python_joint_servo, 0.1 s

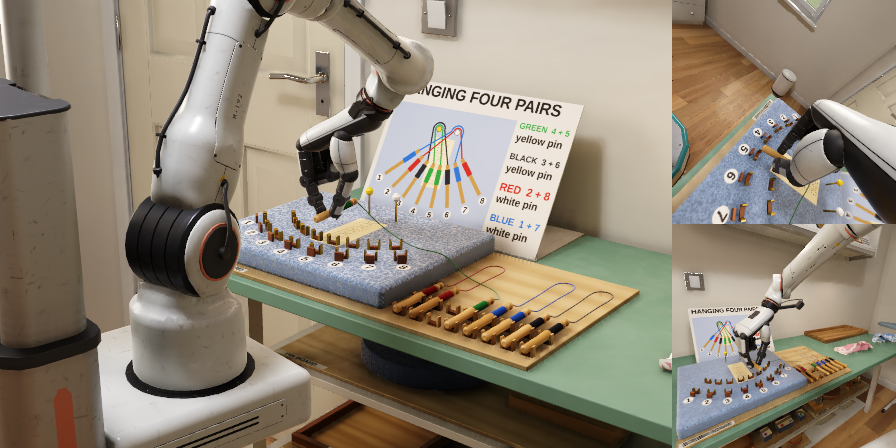R joints -16 20 101 18 79 -132, 508 266 126, -1 -1 -100, -29 96 -1, 0, tips 22 52 175, 23 80 178, 9 64 89, -15 61 80, -31 59 72. Torso joints 453. Camera -602 -1125 713, 60 73 -33, 78 -63 0
arm.servo_j([-0.280, 0.342, 1.763, 0.315, 1.378, -2.306])
arm.gripper.move(0.000)
arm.move_thumb(0.022, 0.052, 0.175)
arm.move_index(0.023, 0.080, 0.178)
arm.move_middle(0.009, 0.064, 0.089)
arm.move_ring(-0.015, 0.061, 0.080)
arm.move_little(-0.031, 0.059, 0.072)
torso.move(0.453)

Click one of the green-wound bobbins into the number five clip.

arm.servo_j([-0.286, 0.359, 1.783, 0.352, 1.332, -2.319])
arm.move_thumb(0.023, 0.064, 0.171)
arm.move_index(0.024, 0.067, 0.173)
arm.move_ring(-0.014, 0.061, 0.079)
arm.move_little(-0.030, 0.059, 0.073)
